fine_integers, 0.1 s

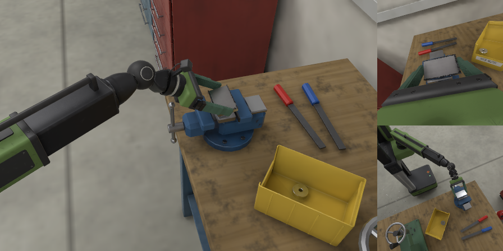R 385 -825 1056, -1 -86 -52, -100 1 1, 100. Camera -306 -556 1776, 64 -16 -75, -25 -97 -1
38463,-82456,105645,15936,-15956,8887,9953

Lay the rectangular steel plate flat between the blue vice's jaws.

40117,-82658,104727,16248,-16282,8629,8593
